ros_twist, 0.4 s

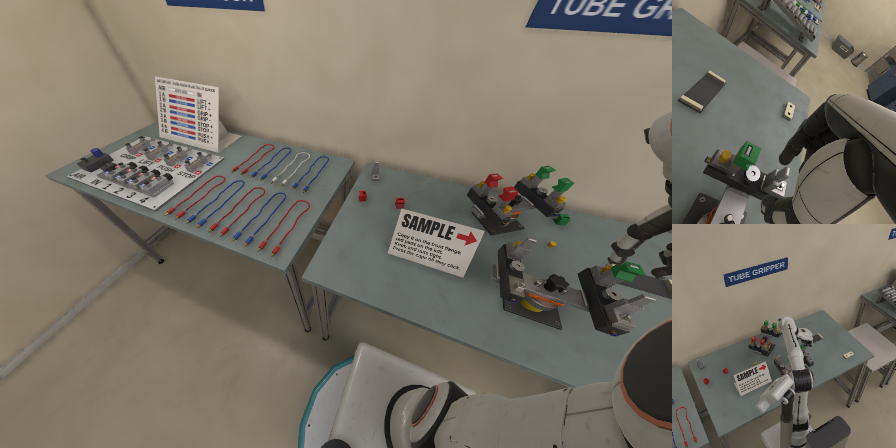R 460 -298 251, 0 -1 -100, -10 -100 1, 26, tips 21 33 176, 22 100 178, 9 61 104, -14 58 92, -30 56 83. Base. Camera 12 185 643, 61 25 -76, 38 -93 0

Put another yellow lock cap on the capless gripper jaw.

twist: {linear: {x: 0.151, y: 0.192, z: -0.062}, angular: {x: -0.01, y: 0.00, z: -0.53}}
gripper: {position: 0.026}
thumb: {thumb_x: 0.000, thumb_y: 0.000, thumb_z: 0.000}
index: {index_x: 0.000, index_y: 0.000, index_z: 0.000}
middle: {middle_x: 0.001, middle_y: 0.002, middle_z: 0.004}
ring: {ring_x: 0.000, ring_y: -0.002, ring_z: 0.005}
little: {little_x: -0.001, little_y: -0.003, little_z: 0.002}
cmd_vel: {linear: {x: 0.000, y: 0.000}, angular: {z: 0.000}}
